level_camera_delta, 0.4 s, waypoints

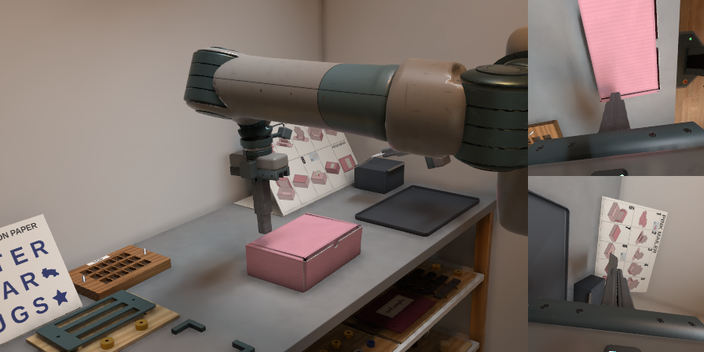R 324 480 1714, -72 33 61, -25 -94 21, 0. L -19 526 1308, 5 100 -4, 77 -7 -63, 0. Base. Camera 646, -1 30 95, 100 4 0

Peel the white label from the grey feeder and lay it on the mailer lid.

R439500396504501506501 L501500500500500500501 B500500500
